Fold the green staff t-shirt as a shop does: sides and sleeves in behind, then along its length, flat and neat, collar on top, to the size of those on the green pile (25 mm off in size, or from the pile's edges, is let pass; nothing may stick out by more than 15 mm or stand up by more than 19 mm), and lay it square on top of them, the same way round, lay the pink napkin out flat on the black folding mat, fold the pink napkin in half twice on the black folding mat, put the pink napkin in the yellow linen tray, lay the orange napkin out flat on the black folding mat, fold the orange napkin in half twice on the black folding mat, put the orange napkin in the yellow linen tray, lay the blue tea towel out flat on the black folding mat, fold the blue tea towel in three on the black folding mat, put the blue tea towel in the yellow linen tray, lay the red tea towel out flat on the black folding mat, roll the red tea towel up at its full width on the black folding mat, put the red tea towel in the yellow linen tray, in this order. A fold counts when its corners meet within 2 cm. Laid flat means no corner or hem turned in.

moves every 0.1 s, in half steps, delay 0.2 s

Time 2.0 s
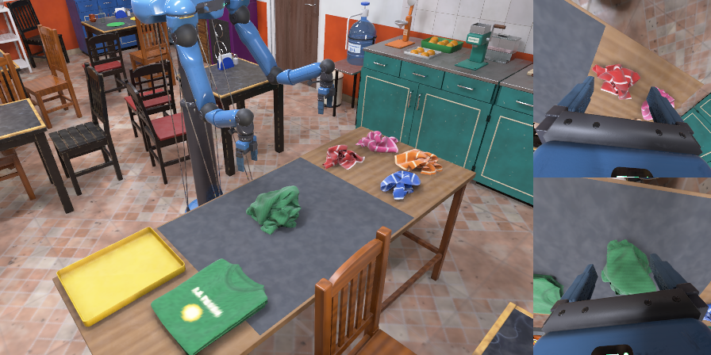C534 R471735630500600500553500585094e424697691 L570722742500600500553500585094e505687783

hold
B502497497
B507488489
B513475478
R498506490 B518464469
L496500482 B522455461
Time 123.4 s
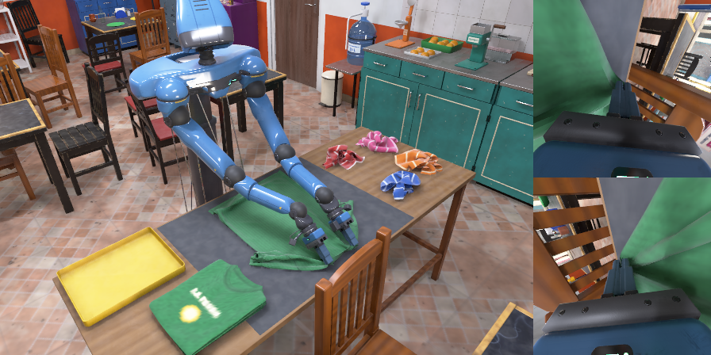C534 R553784526551562441459578547003e458733605 L581784550551562440540422452002e513736654

hold
hold
hold
R498502500504500504500 L500502500504500504500
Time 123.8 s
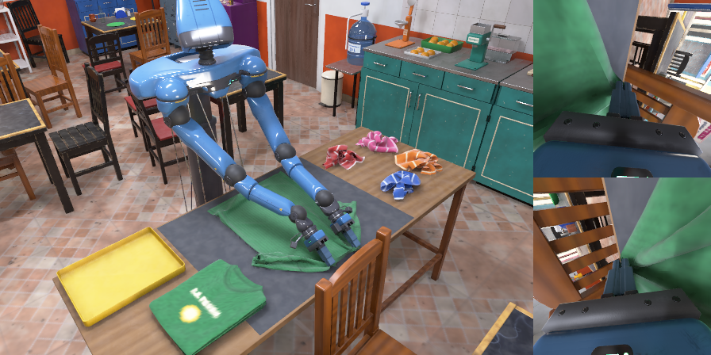C534 R554785525554557438463582544003e458732605 L583785549553558438537418456002e513735654

R498504500510500510500 L500504500510500508500
R500506498512500510500 L500506498512500510500
R500504498512500510514 L500508500512500510514
R498502500508500506506 L500504500508500506507
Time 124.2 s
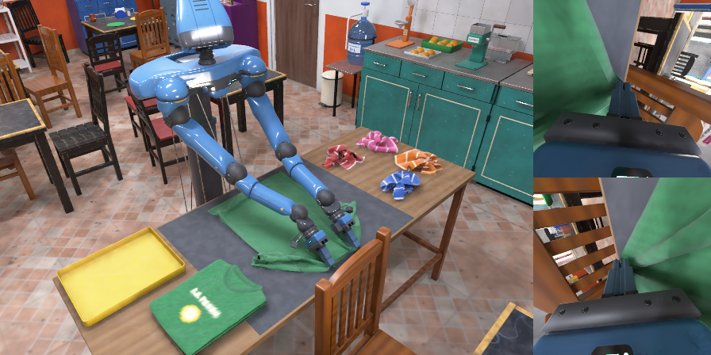C534 R554786525551563441459578547003e460729604 L583786549550563440540422452002e515733652

hold
hold
hold
hold
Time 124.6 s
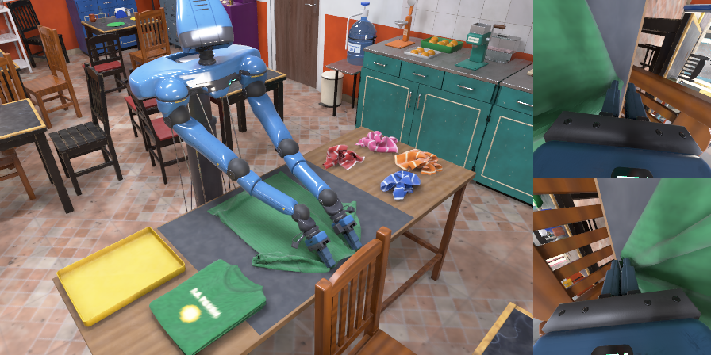C534 R554786525549567444457574551008e463722601 L583786548548567443543426449009e517727649

R500500500500500500508 L500500502500500500508
hold
L500498500
hold
R500498502500500500508 L498498500500500500508
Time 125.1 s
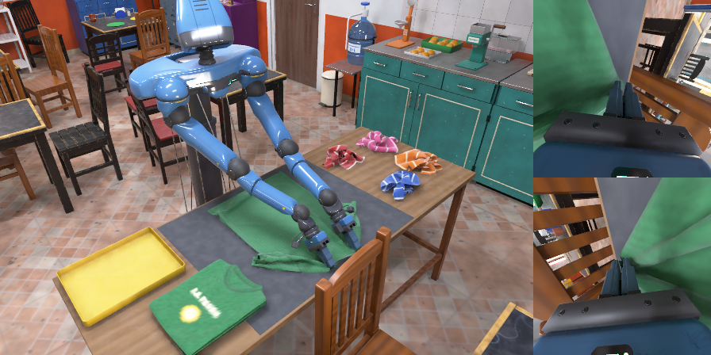C534 R554786525549567444457574551008e463721601 L583787549548567443543426449008e516727649

hold
R500498500 L500498502
R498484498 L502482502
R498466498 L502464502
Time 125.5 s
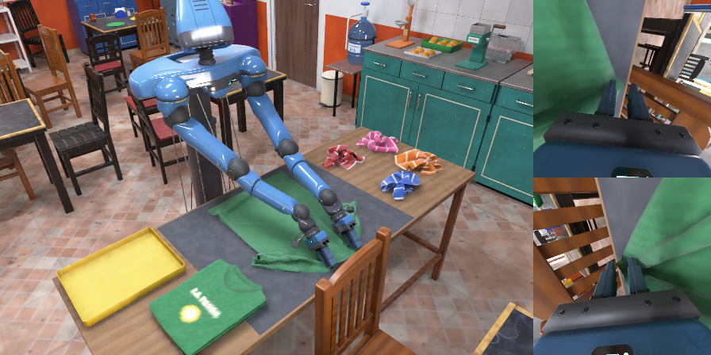C534 R554786525549567444457574551023e463722601 L583786548548567443543426449024e516727649

R496452498 L502450502
R494442498500502500500 L502444504498498502500
R490450500510508494500 L502448508494492510500
R488460500520512488506 L502462514492488520506
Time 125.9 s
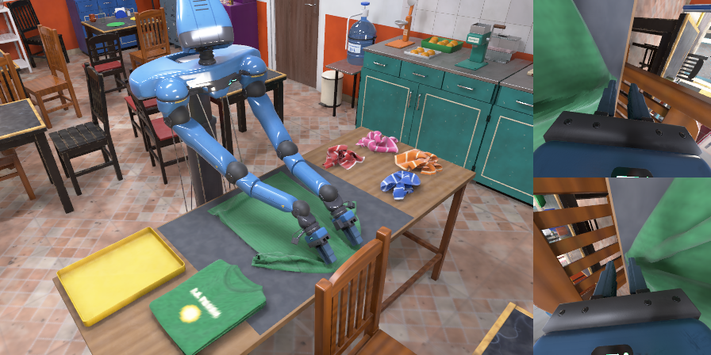C534 R553780524549567444457574551024e460727603 L583780549548567443543426449024e516730651

R478468500524516484500 L504468522490484526500
R470466500524516484500 L504466530488484528500
R462466501524516484500 L503466540488484526500
R456466501524516484511 L503466546490484526505
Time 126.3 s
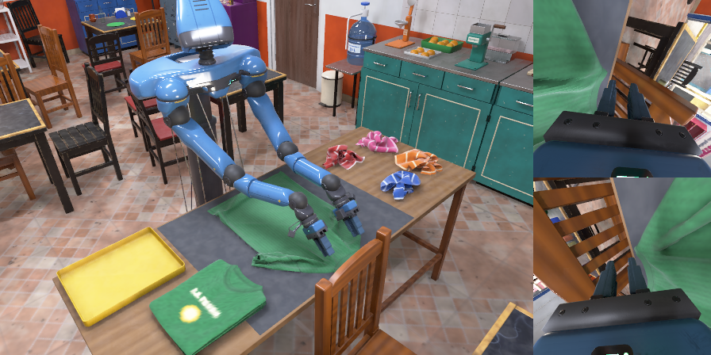C534 R550770524549570448467570563024e457731602 L584770552544570443557430457024e517733654

R450468503524516486500 L505466550490484526500
R446468503524516486500 L505470552488484526500
R442470501524516486500 L505472558488484526500
R442472501524516484508 L503472560490486526505
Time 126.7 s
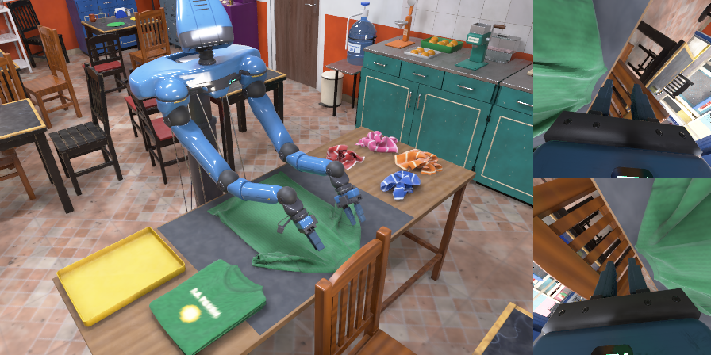C534 R540763525552573455484560578024e450737602 L585762562537573442574440471035e519738659

R440472501524516484500 L503474562490486526500
R438474503524516486500 L505474562488484526500
R440478503524516486500 L505478558488484528500
R444480503524516484505 L505480556490484528505
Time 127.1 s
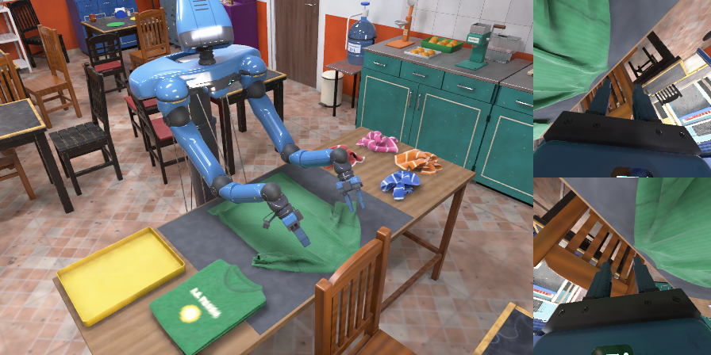C534 R527756525555574462500545589040e443743600 L586756575529574439588454485040e521743667

R448482505524514484500 L503482552490484526500
R452484505524516484505 L501484546490484526506
R460488503524516486500 L501486540490484526500
R470488502524516486500 L501488532488484526500
